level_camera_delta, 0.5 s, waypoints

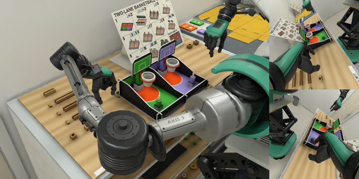R 354 556 967, 7 99 -8, -76 0 -64, 26, tips 15 19 124, 15 75 126, 6 44 74, -10 40 66, -22 39 60. L -96 545 654, 9 99 -7, -62 0 -79, 28, tips 15 -17 124, 15 -77 125, 7 -43 74, -10 -41 66, -21 -40 59. Base. Camera 707, 0 62 78, 100 0 0

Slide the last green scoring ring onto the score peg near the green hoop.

R537477532500500500521t500486500i500514500m500500500r500500500l500500500 L496490495500500500518t500513500i500488500m500500500r500500500l500500500 B500500500
